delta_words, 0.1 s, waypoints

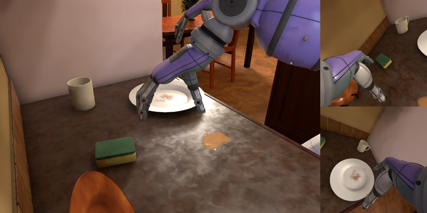R 112 189 805, 0 100 0, -97 0 26, 96, tips 15 -12 123, 21 106 124, 4 106 125, -13 107 122. L 19 242 433, 1 100 0, 100 -1 -1, 96, tips 15 12 123, 21 -106 124, 4 -106 125, -13 -107 122. Camera 398, -1 48 88, 100 3 0

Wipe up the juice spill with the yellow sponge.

R tipaway 0 L left 50 down 22 away 14 ccw 6 tipleft 1t500500500
